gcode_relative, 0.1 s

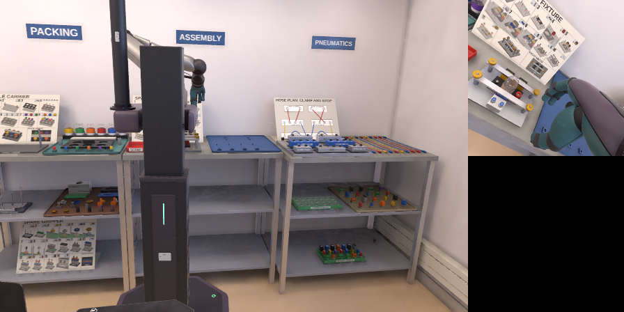R 473 -71 244, 0 0 -100, 99 10 0, 58, tips 15 10 125, 24 83 125, 6 84 126, -10 40 66, -21 39 59. Base. Camera -1358 -183 472, 97 -5 -25, -5 -100 3

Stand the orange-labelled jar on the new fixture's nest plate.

M2
